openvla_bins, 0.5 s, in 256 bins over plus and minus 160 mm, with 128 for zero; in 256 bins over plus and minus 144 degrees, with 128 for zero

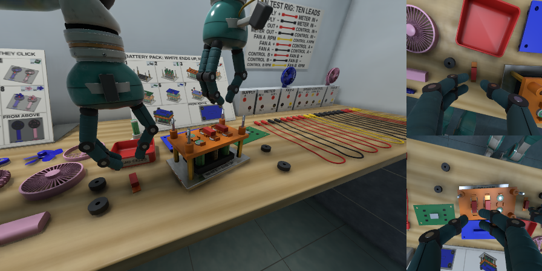R 42 -83 288, 0 91 42, -83 24 -51, 18, tips 0 -19 145, 12 16 146, -12 16 146. L -135 35 243, 0 91 42, 83 -23 50, 20, tips 0 19 145, 12 -18 147, -12 -18 147. Head -6 25. Camera 200, 0 -91 -42

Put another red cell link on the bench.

128 153 140 128 128 128 42 128 128 128 128 128 128 128 128 128 128 128 128 128 128 128 40 128 128 128 128 128 128 128 128 128 128 128
